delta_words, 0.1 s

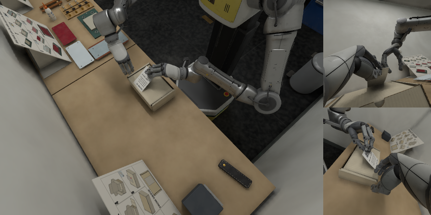R -211 725 555, 4 100 0, 43 -2 -90, 40, tips 14 23 134, 25 79 136, 6 79 135, -11 80 131. L -95 719 514, -93 36 9, 37 88 29, 0, tips 18 -45 133, 26 -56 135, 6 -56 134, -11 -49 130. Base. Camera 1654, -5 91 40, 100 5 0

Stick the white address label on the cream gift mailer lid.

R right 0 open 1t499500500i500500500m500500500r500500500 L right 7 down 19 away 5 tipaway 0t491475488i497514494m499509495r500500500 B500500500
